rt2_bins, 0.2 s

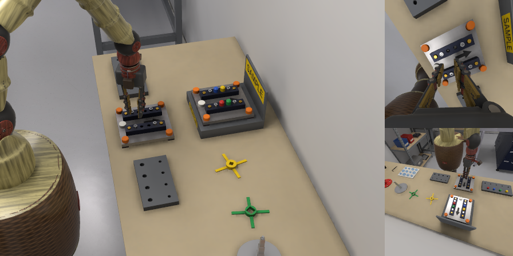R 427 302 88, 1 0 -100, 93 -37 1, 29. Base. Camera 308 -1055 1298, 17 70 -69, 97 -23 0

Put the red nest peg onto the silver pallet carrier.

0 136 162 129 128 128 203 194 128 128 128
